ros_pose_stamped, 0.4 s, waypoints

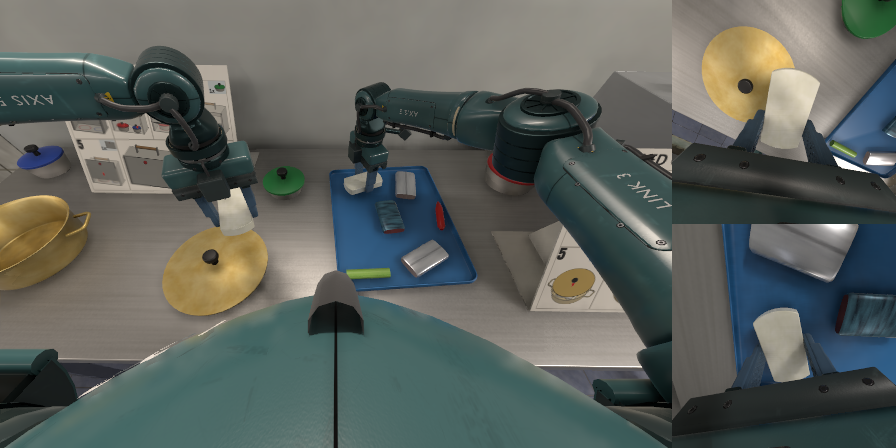R 602 -76 33, -1 0 -100, -92 -39 0, 52. L 379 176 153, 0 0 -100, 34 -94 0, 52. Base. Head 0 52. Camera 105 0 476, 62 0 -79, 0 -100 0
right_pose: {position: {x: 0.6016, y: -0.0758, z: 0.0326}, orientation: {x: -0.834, y: 0.552, z: 0.004, w: 0.000}}
right_gripper: {position: 0.0517}
left_pose: {position: {x: 0.3794, y: 0.1763, z: 0.1535}, orientation: {x: 0.985, y: 0.173, z: -0.001, w: 0.000}}
left_gripper: {position: 0.0516}
base: {forward: 0.0000, left: 0.0000, turn_left: 0.000}
head: {pan: -0.001, tilt: 0.907}

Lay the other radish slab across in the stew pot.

right_pose: {position: {x: 0.5920, y: -0.0754, z: 0.0937}, orientation: {x: -0.910, y: 0.415, z: 0.002, w: 0.001}}
right_gripper: {position: 0.0464}
left_pose: {position: {x: 0.3793, y: 0.1762, z: 0.1541}, orientation: {x: 0.985, y: 0.173, z: -0.001, w: 0.000}}
left_gripper: {position: 0.0462}
base: {forward: -0.0002, left: 0.0001, turn_left: 0.000}
